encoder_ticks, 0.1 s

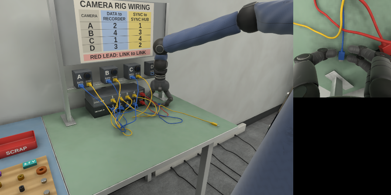R joints 92 32 -114 73 -68 4 81, 929 -304 804, 6 -4 -100, 62 78 1, 27, tips 0 -25 158, 15 24 160, -15 24 160. Torso joints 705. Base. Camera 63 336 1296, 78 -50 -38, -53 -85 2
3096,2413,755,2879,1277,2092,2968,27,0,-25,158,15,24,160,-15,24,160,705,0,0,2048

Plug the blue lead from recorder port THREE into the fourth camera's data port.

3096,2414,755,2880,1278,2092,2969,20,0,-19,158,15,19,160,-15,19,160,705,0,0,2048
